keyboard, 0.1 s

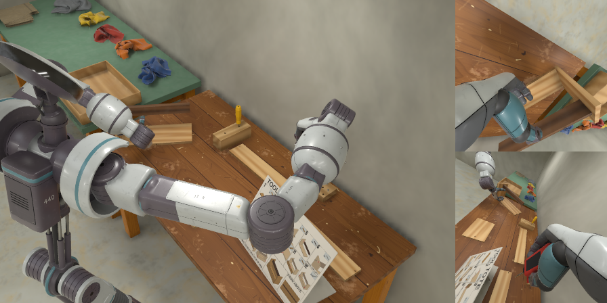R 261 1065 1219, 0 100 -1, -36 1 93, 34, tips 6 30 151, 30 80 153, 7 89 154. L -414 1333 1705, -9 1 100, -2 -100 1, 72, tips 21 -12 153, 30 -104 155, 6 -104 154. Base. Camera 1500, -1 66 75, 100 1 0

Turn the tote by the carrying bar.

R> x15 L> w4
